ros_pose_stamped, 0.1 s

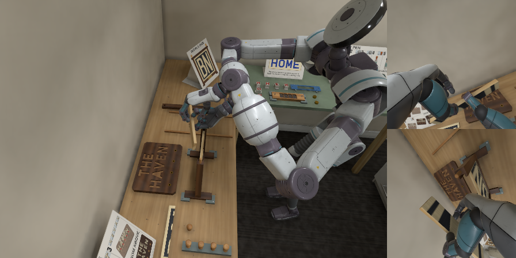R 783 143 1136, 94 30 14, 15 -1 -99, 24, tips 25 27 134, 25 87 135, 9 56 79. L 772 184 1203, 14 -1 -99, -99 0 -14, 30, tips 21 -33 153, 30 -83 155, 6 -83 154. Base. Camera 859 1012 1994, -7 -69 -72, -100 8 2
right_pose: {position: {x: 0.7829, y: 0.1430, z: 1.1360}, orientation: {x: -0.539, y: 0.371, z: -0.462, w: 0.599}}
right_gripper: {position: 0.0240}
right_thumb: {thumb_x: 0.0245, thumb_y: 0.0272, thumb_z: 0.1337}
right_index: {index_x: 0.0250, index_y: 0.0873, index_z: 0.1350}
right_middle: {middle_x: 0.0086, middle_y: 0.0559, middle_z: 0.0787}
left_pose: {position: {x: 0.7725, y: 0.1844, z: 1.2030}, orientation: {x: -0.705, y: 0.706, z: -0.052, w: 0.048}}
left_gripper: {position: 0.0296}
left_thumb: {thumb_x: 0.0213, thumb_y: -0.0330, thumb_z: 0.1532}
left_index: {index_x: 0.0298, index_y: -0.0828, index_z: 0.1548}
left_middle: {middle_x: 0.0057, middle_y: -0.0831, middle_z: 0.1543}
base: {forward: 0.0000, left: 0.0000, turn_left: 0.000}

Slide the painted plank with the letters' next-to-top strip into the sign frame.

right_pose: {position: {x: 0.7832, y: 0.1425, z: 1.1360}, orientation: {x: -0.539, y: 0.371, z: -0.462, w: 0.599}}
right_gripper: {position: 0.0090}
right_thumb: {thumb_x: 0.0258, thumb_y: 0.0456, thumb_z: 0.1272}
right_index: {index_x: 0.0282, index_y: 0.0673, index_z: 0.1270}
right_middle: {middle_x: 0.0087, middle_y: 0.0551, middle_z: 0.0782}
left_pose: {position: {x: 0.7707, y: 0.1821, z: 1.1910}, orientation: {x: -0.708, y: 0.703, z: -0.051, w: 0.052}}
left_gripper: {position: 0.0263}
left_thumb: {thumb_x: 0.0213, thumb_y: -0.0360, thumb_z: 0.1532}
left_index: {index_x: 0.0298, index_y: -0.0798, index_z: 0.1548}
left_middle: {middle_x: 0.0057, middle_y: -0.0827, middle_z: 0.1543}
base: {forward: -0.0001, left: 0.0000, turn_left: 0.000}
